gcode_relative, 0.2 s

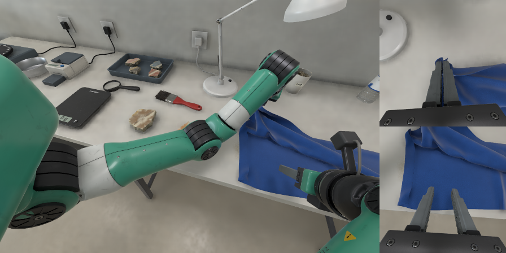R 499 186 192, 26 53 -81, 90 -44 0, 34. L 540 454 187, 35 45 -82, 79 -61 0, 2. Base. Head 80 50. Camera 213 76 558, 11 63 -77, 98 -17 0

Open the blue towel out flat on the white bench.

T1 G91 G1 X-21.8 Y2.5 Z-7.2 A1.0 B-0.2 C1.0 S16.0
T2 G91 G1 X1.4 Y7.7 Z-0.1 A-1.5 B-2.2 C4.0 S4.2
